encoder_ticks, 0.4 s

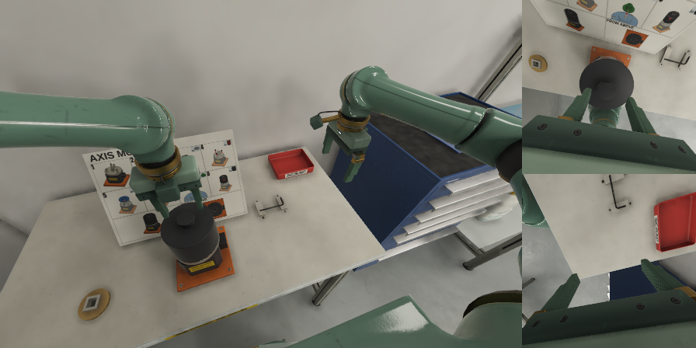R joints 73 62 -67 101 122 -119 -11, 454 -357 240, -1 0 -100, 100 -4 -1, 110. L joints 113 20 -113 105 128 -83 103, 417 60 258, 0 0 -100, 0 -100 0, 62. Torso joints 411. Base. Camera 120 -25 629, 66 -21 -72, -31 -95 0
2877,2755,1290,3198,3435,695,1926,110,3331,2274,760,3238,3499,1104,3215,62,411,0,0,2048

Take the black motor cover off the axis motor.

2914,2635,1253,3171,3424,680,2024,56,3331,2276,759,3241,3498,1104,3216,62,411,0,0,2048
